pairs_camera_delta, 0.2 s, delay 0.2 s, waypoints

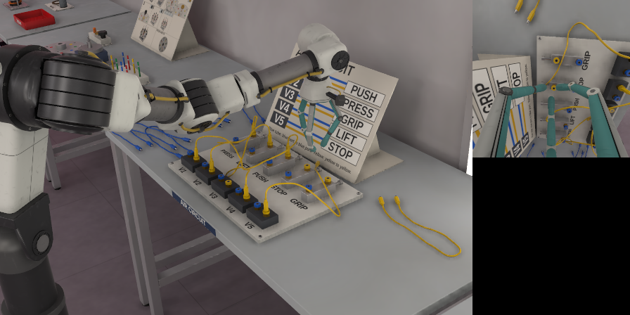R 208 -36 1658, 6 80 60, -99 12 -6, 24, tips 0 -18 199, 16 9 200, -16 9 200. Base. Camera 902, -7 -88 -48

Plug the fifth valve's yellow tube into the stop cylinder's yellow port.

position x=+3 y=+24 z=+10 rotation rx=-0.8 ry=-14.4 rz=-7.9 grip=+1 thumb thumb_x=+0 thumb_y=+0 thumb_z=+0 index index_x=+0 index_y=+0 index_z=+0 middle middle_x=+0 middle_y=+0 middle_z=+0 | base forward=+0 left=+1 turn_left=+0.0
